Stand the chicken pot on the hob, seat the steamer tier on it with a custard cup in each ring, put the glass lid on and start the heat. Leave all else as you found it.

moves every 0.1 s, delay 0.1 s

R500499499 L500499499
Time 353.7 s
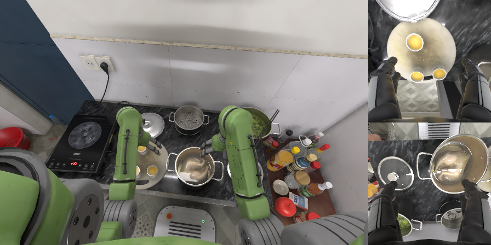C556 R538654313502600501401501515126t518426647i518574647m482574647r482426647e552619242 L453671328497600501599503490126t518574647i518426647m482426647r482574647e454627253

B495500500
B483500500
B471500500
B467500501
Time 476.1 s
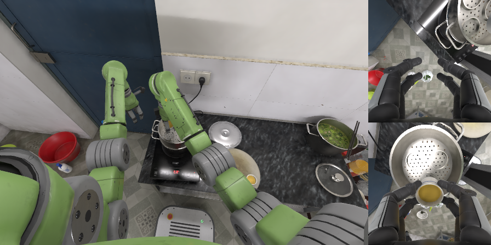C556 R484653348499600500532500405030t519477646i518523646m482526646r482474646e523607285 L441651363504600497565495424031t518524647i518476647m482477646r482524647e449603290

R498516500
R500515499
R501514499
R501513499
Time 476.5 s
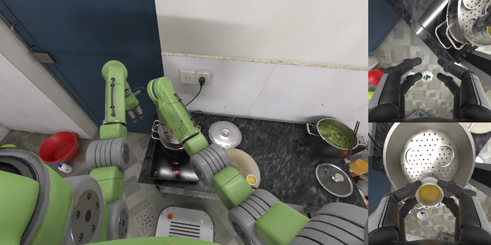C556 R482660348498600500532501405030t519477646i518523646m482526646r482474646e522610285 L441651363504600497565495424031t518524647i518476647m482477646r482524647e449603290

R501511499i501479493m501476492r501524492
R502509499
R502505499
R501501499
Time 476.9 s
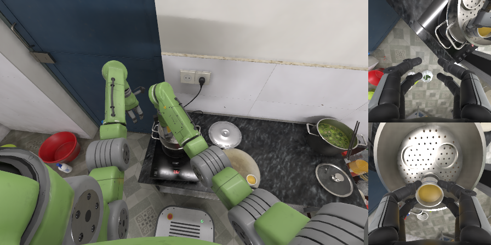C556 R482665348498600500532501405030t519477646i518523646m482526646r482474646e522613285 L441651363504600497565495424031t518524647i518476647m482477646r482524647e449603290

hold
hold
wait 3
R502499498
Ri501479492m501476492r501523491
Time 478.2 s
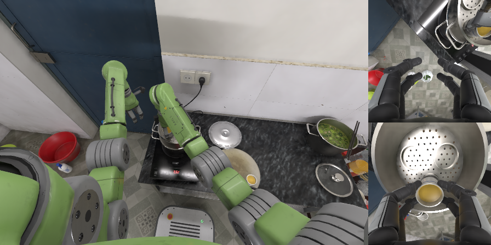C556 R482666348498600501532501405030t519477646i518523646m482526646r482474646e523613285 L441651363504600497565495424031t518524647i518476647m482477646r482524647e449603290

R502504497i501479492m501476492r501523492
Ri501479492m501476492r501523492
R501501498i501479492m501476492r501523492
Ri501479492m501476492r501523492
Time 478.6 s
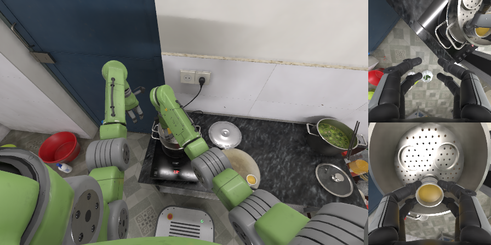C556 R483668348498600501532501405030t519477646i518523646m482526646r482474646e523614284 L441651363504600497565495424031t518524647i518476647m482477646r482524647e449603290

Ri501479492m501476492r501523492
Ri501479492m501476492r501523492
Ri501479492m501476492r501523492
R501501498i501479492m501476492r501523492
R500503498i501479492m501476492r501523492
R500505498i501479492m501476492r501523492
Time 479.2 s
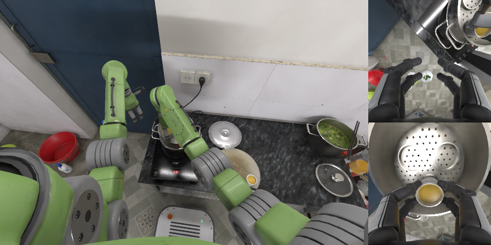C556 R483668348498600501532501405030t519477646i518523646m482526646r482474646e523614284 L441651363504600497565495424031t518524647i518476647m482477646r482524647e449603290

R500504498i501479492m501476492r501523492
R501502499i501479492m501476492r501523492
Ri501479492m502476492r501523492
Ri502479492m502476492r502523492
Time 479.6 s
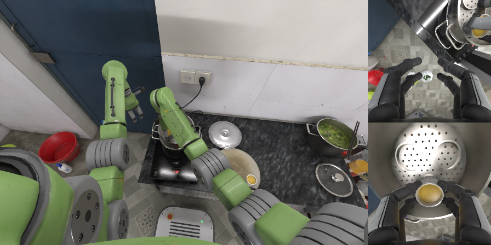C556 R482670348498600500532501405030t519477646i518523646m482526646r482474646e523615284 L441651363504600497565495424031t518524647i518476647m482477646r482524647e449603290

Ri502479492m502476492r502523492
R501499498i502479492m502476492r502523492
R501500498i502479492m502476492r502523492
R501502498i502479492m502476492r502523492
R501502499i502479492m502476492r502523492
R501501499i502479492m502476492r502523492
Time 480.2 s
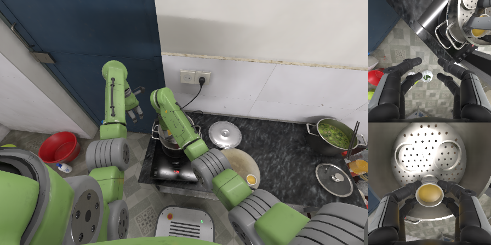C556 R482671348498600501532501405030t519477646i518523646m482526646r482474646e523615284 L441651363504600497565495424031t518524647i518476647m482477646r482524647e449603290

Ri502479492m502477492r502523492
Ri502479492m502477492r502523492
Ri502479492m502476492r502523492
Ri502479492m502476492r502523492
Rt500508498i501489497m501488497r501512497
Rt500501500i500499500m500499500r500501500
Rt500499500i500501500m500501500r500499500
Rt500498500i500501500m500501500r500499500
Rt500498500i500502500m500502500r500498500
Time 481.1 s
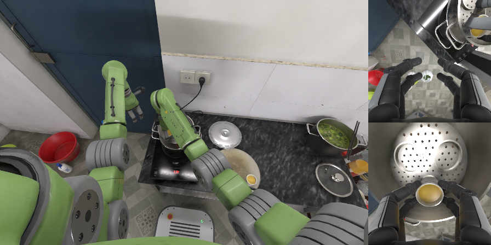C556 R482671348498600501532501405033t519476647i518525646m482528647r482472647e523615284 L441651363504600497565495424031t518524647i518476647m482477646r482524647e449603290

Rt500498500i500502500m500502500r500498500
Rt500492500i500507500m500506500r500494500
Ri500508500m500507500r500494500
Rt500495500i500506500m500507500r500497500
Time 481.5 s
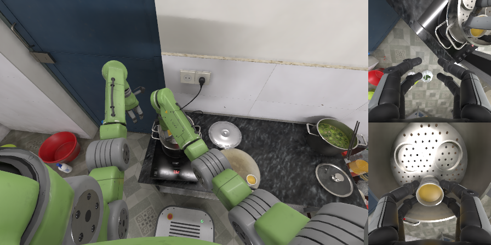C556 R482671348498600501532501405043t519470647i518529647m482531647r482469647e523615284 L441651363504600497565495424031t518524647i518476647m482477646r482524647e449603290

Ri500502500m500506500r500498500
hold
hold
R500497498
R500491498m500501499
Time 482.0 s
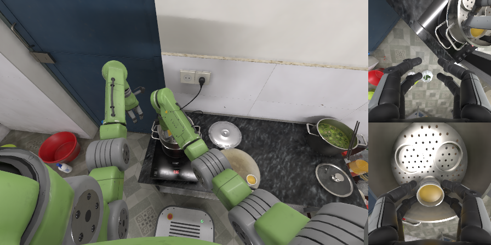C556 R482671348498600500532501405050t519467647i518533646m482536647r482467647e523615284 L441651363504600497565495424031t518524647i518476647m482477646r482524647e449603290

R500484498
R501480498m500499500r500501500
R502478499m500497500
R502478499m500496501
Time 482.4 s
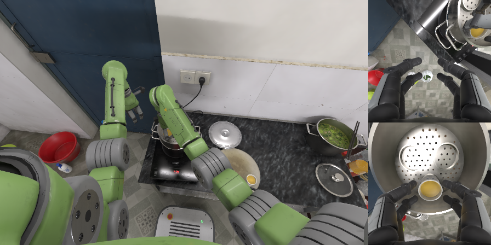C556 R482666348498600501532501405050t519467647i518533646m482537646r482466647e523614284 L441651363504600497565495424031t518524647i518476647m482477646r482524647e449603290

R501479499
R500483499
R500488499m500499500
hold
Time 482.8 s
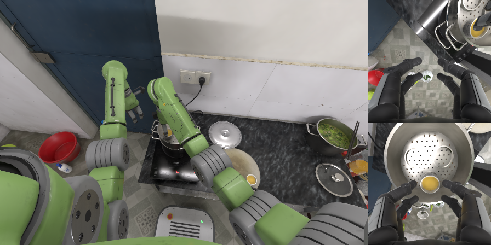C556 R482658348498600501532501405050t519467647i518533646m482533647r482467647e522610285 L441651363504600497565495424031t518524647i518476647m482477646r482524647e449603290

hold
hold
R509499498t500494500i500505500m500506500r500495500
R518499497500502500500t500489500i500511500m500511500r500489500
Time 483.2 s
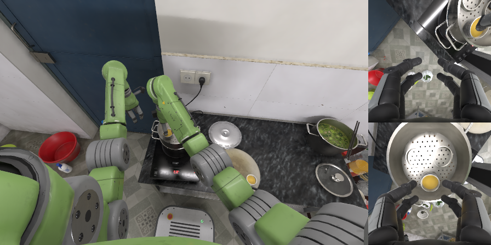C556 R482656348498600501532501405050t519467647i518533646m482533647r482467647e522609285 L441651363504600497565495424031t518524647i518476647m482477646r482524647e449603290

R524499496500503500500t500489500i500511500m500511500r500489500
R528500495500503500500i500508500m500508500r500492500
R531500494500503500500
R533500494500503500500
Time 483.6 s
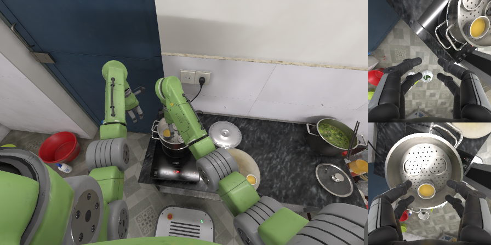C556 R491656347498600501529501404071t519456647i518543647m482543647r482457647e527612282 L441651363504600497565495424031t518524647i518476647m482477646r482524647e449603290

R536500494500504500500
R538500494500505500500
R541500493499505499500
R543500493499505499500
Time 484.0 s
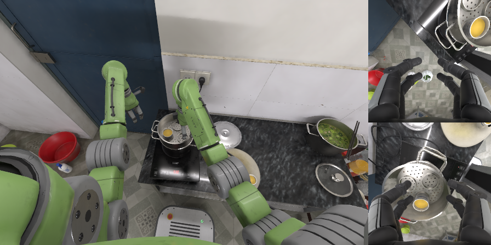C556 R506656344497600502524502403073t519456647i518544647m482545647r482455647e535615277 L441651363504600497565495424031t518524647i518476647m482477646r482524647e449603290

R545500492499505500500
R547500491500505499500
R546501490500506499500
R546503489500507499500
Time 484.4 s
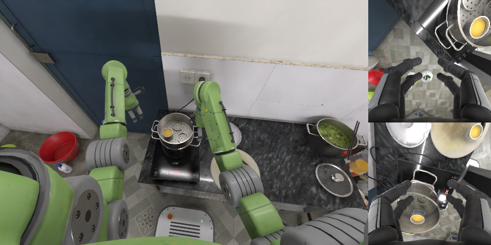C556 R524656341498600501516502401073t519456647i518544647m482545647r482455647e543616271 L441651363504600497565495424031t518524647i518476647m482477646r482524647e449603290

R547506487499507500500e516501484
R548510483499507500500 Le500503502
R548514479500507499500
R547519475500508499500
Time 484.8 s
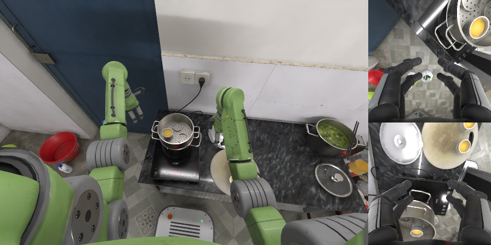C556 R544660336497600501506502400073t519456647i518544647m482545647r482455647e550619263 L441652363504600498565495424031t518524647i518476647m482477646r482524647e449604290

R546520474500508499500
R545525473499507499500
R541526474499507499500
R538526475500507499500
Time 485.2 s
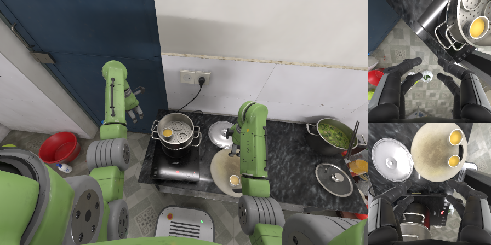C556 R563668326498600502495502400073t519456647i518544647m482545647r482455647e554624252 L441651363504600497565495424031t518524647i518476647m482477646r482524647e449604291

R533525476500507499500
R530525477500507499500
R527525479500506499500
R525526479500506500500
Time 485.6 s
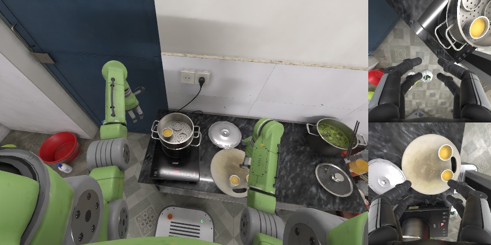C556 R578679316498600502485501401073t519456647i518545647m482545647r482455647e555629244 L441651363504600497565495424031t518524647i518476647m482477646r482524647e449604291

R522527480500506500500
R519528481500505499500
R516527482500505499500
R514526483500504499500
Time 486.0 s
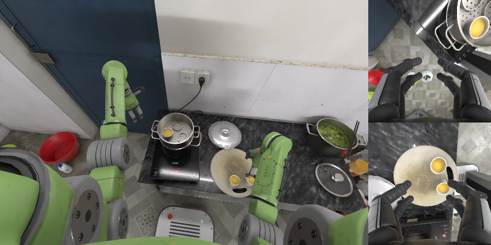C556 R587691307498600502476501403073t519456647i518545647m482545647r482455647e554632240 L441651363504600497565495424031t518524647i518476647m482477646r482524647e449604291

R512524484500504499500
R511522485500504499500
R509519488500503500500
R507515490500502500500
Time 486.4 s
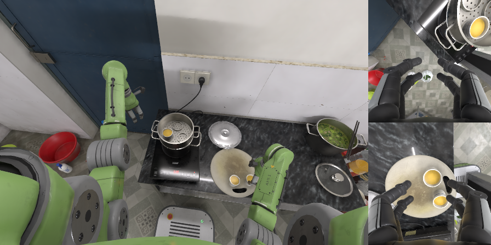C556 R592702301498600502470501405073t519456647i518545647m482545647r482455647e553635237 L441651363504600497565495424031t518524647i518476647m482477646r482524647e449604291

R504508494
hold
hold
hold
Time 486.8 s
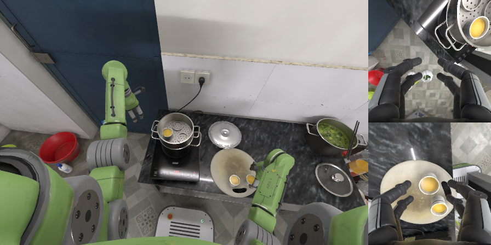C556 R594706298498600501469501405073t519456647i518545647m482545647r482455647e552636236 L441651363504600497565495424031t518524647i518476647m482477646r482524647e449604291

hold
hold
R499500500
hold
hold
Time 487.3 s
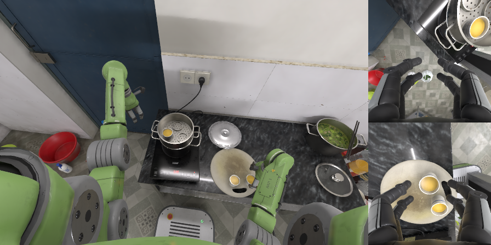C556 R594706299498600501469501405073t519456647i518545647m482545647r482455647e552636236 L441651363504600497565495424031t518524647i518476647m482477646r482524647e449604291

hold
R500504499e500507500
R500508499
R499512500500501499500
R499514500
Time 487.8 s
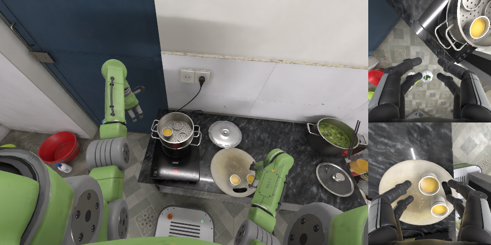C556 R594706299498600501469501405073t519456647i518545647m482545647r482455647e552636236 L441650363504600497565495424031t518524647i518476647m482477646r482524647e449603291

R499516499
R500514499501500500500
R500512499
R500510499
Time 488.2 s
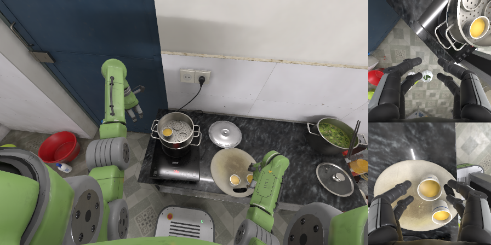C556 R594713299499600502468501405073t519456647i518545647m482545647r482455647e552638237 L441650363504600497565495424031t518524647i518476647m482477646r482524647e449603291

R500505499
hold
hold
hold
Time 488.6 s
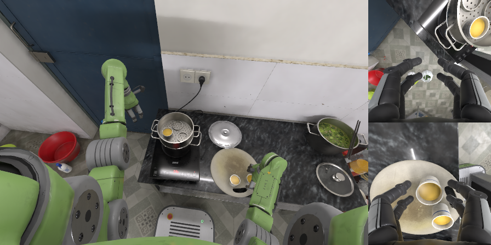C556 R594715299499600502468502405073t519456647i518545647m482545647r482455647e552638237 L441650363504600497565495424031t518524647i518476647m482477646r482524647e449603291

Rt500505500i500495500m500495500r500505500
hold
Rt500505500i500495500r500505500
Rt500505500i500495500m500495500r500505500
Rt500505500i500495500m500495500r500505500
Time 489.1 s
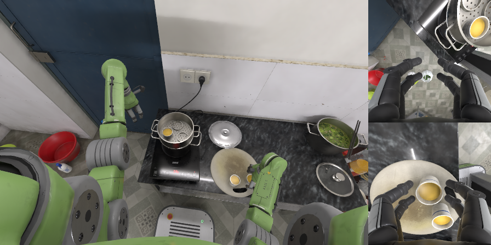C556 R594715299499600502468502405064t519460647i518540647m482541647r482460647e552638237 L441650363504600497565495424031t518524647i518476647m482477646r482524647e449603291

Rt500505500i500495500m500495500r500505500
Rt500505500i500495500m500495500r500505500
Rt500505500i500495500m500495500r500505500
Rt500505500i500495500m500495500r500505500
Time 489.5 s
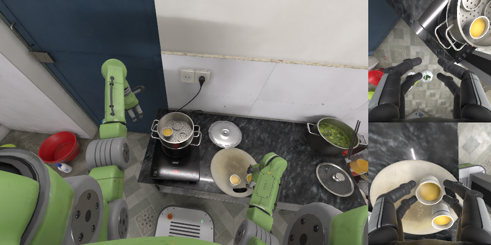C556 R594715299499600502468502405053t519466647i518535647m482536647r482465647e552638237 L441650363504600497565495424031t518524647i518476647m482477646r482524647e449603291

Rt500505500i500495500m500495500r500505500
Rt500505500i500495500m500494500r500505500
Rt500505500i500495500m500494500r500505500
Rt500505500i500495500m500494500r500505500
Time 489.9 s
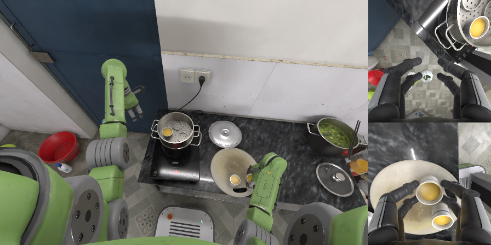C556 R594715299499600502468502405041t519472647i518529647m482530647r482470647e552638237 L441650363504600497565495424031t518524647i518476647m482477646r482524647e449603291

Rt499500500i500499500m500498500r500505500
Rt500502499i500498499m500497499r500502499
Rt500508497i500489497m500488496r500510497
Rt500515495i500480494m500480493r500518494
Rt500513496i500482495m500482494r500517495
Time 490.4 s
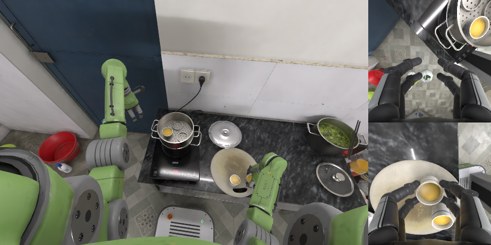C556 R594715299499600502468502405036t519474646i518527646m482526646r482474646e552638237 L441650363504600497565495424031t518524647i518476647m482477646r482524647e449603291

Ri500484495m500484495
R500496500
R500492500
R500487499
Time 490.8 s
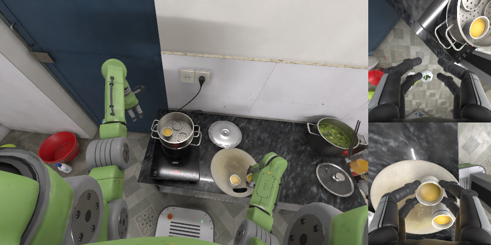C556 R594715299499600502468502405034t519475646i518526646m482525646r482475646e552638237 L441650363504600497565495424031t518524647i518476647m482477646r482524647e449603291

R500484499
R500483499
R500481499t499513496i500483495m500483495r500517495
R500480500t499514496i500481494m500480494r500519494
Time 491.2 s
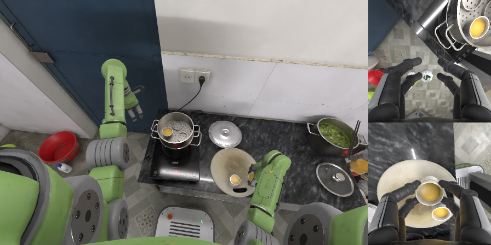C556 R594708299499600502468502405034t519475646i518526646m482525646r482475646e552637236 L441650363504600497565495424031t518524647i518476647m482477646r482524647e449603291

R499480502t499516495i500478493m500478493r500521493
R498479505500501500500i500477492m500477492r500522492
R498478509500502500500
R496478514499503501500
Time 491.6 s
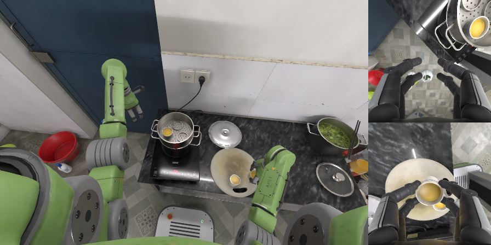C556 R593699301500600503467502406034t519476646i518525646m482525646r482476646e552635236 L441650363504600497565495424031t518524647i518476647m482477646r482524647e449603291

R493477519499503501500
R491475526500503500500
R487475530500503500500
R484476532500503500500
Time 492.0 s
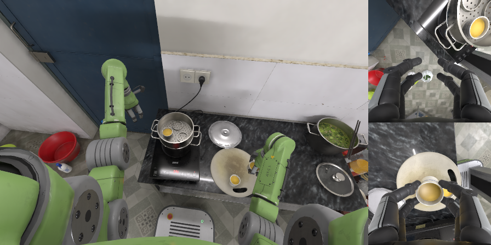C556 R590690310500600502463501407033t519476646i518525646m482525646r482476646e555633242 L441650363504600497565495424031t518524647i518476647m482477646r482524647e449603291

R483477532500503500500
R481477529500503501500
R479475526501503501500
R478474521501503501500
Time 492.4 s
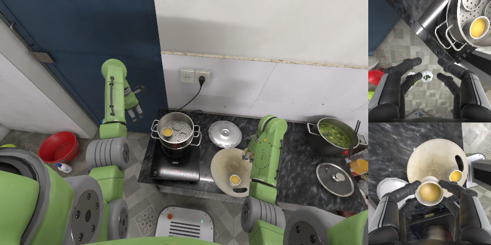C556 R582680323499600501458501409033t519476646i518525646m482525646r482476646e558630252 L441650363504600497565495424031t518524647i518476647m482477646r482524647e449603290

R477473518500504500500
R474473516500504500500
R471473515500504500500
R469472515500503501500
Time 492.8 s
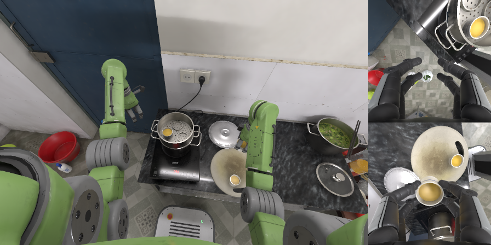C556 R572669332500600502453501412033t519476646i518525646m482525646r482476646e557626259 L441650363504600497565495424031t518524647i518476647m482477646r482524647e449603290

R468471515500503501500
R467472515500504500500e492478516
R465473514500504500500e491472514
R464476513501503501500e490473513 Le500502502
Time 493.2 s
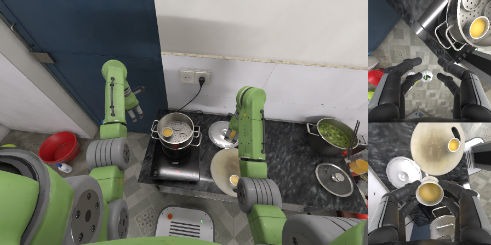C556 R558659339500600501449501414033t519476646i518525646m482525646r482476646e555621265 L441651363504600497565495424031t518524647i518476647m482477646r482524647e449605290

R463481509501503501500
R462485507500504500500e488486510
R461489505500504500500
R459494502500504501500
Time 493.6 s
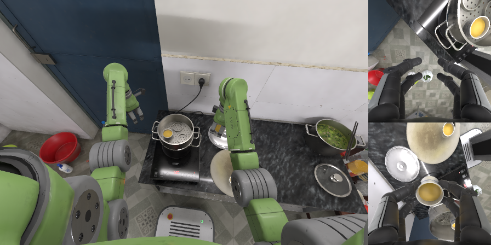C556 R541653343500600502444501417033t519476646i518525646m482525646r482476646e550613270 L441653363504600497565495424031t518524647i518476647m482477646r482524647e449607290

R458496500501504501500
R457497498500504501500e485497506
R457497497500504501500
R459497498500503501500e484495506
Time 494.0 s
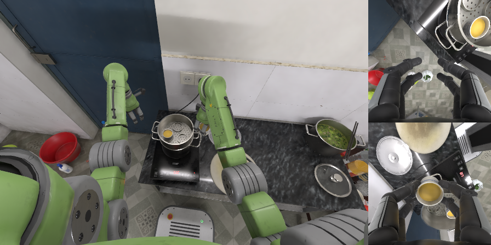C556 R523652344500600501439501421033t519476646i518525646m482525646r482476646e544612273 L441653363504600497565495424031t518524647i518476647m482477646r482524647e449607290

R463498498501503500500
R469499498501503500500
R474500499500503501500
R479504500
